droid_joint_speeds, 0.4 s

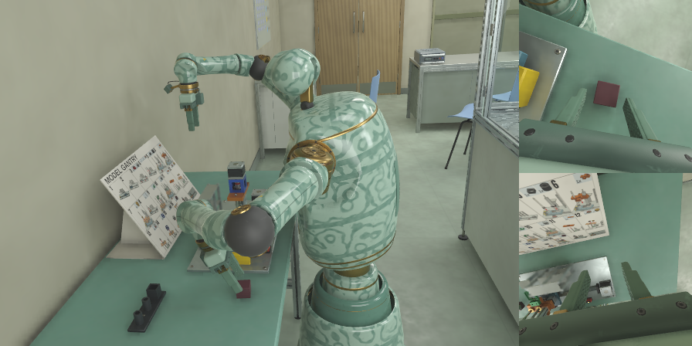R joints 143 39 -112 86 -100 117 3, 544 -239 298, 1 1 -100, 1 -100 -1, 50. L joints 116 77 -121 132 -112 104 -153, 296 315 40, -41 -6 -91, -13 99 0, 58. Torso joints 215. Base. Camera 51 1217 704, 17 -91 -37, -99 -15 -8

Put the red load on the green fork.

[0.00, 0.00, 0.00, 0.00, 0.00, 0.00, 0.00, 0.55, -0.12, 0.02, -0.04, 0.03, -0.07, -0.16, 0.09, 0.47, 0.000, 0.000, 0.000, 0.000]
